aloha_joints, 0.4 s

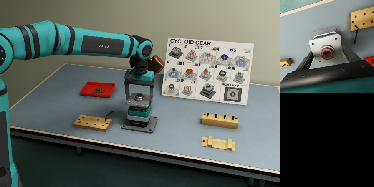R joints 39 4 105 0 71 -33, 542 -390 131, 0 0 -100, 11 99 0, 92. Camera -499 -557 749, 86 14 -49, 15 -99 -1
[0.681, 0.063, 1.831, -0.001, 1.247, -0.569, 0.84]

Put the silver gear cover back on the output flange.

[0.680, 0.065, 1.831, 0.000, 1.244, -0.568, 0.68]
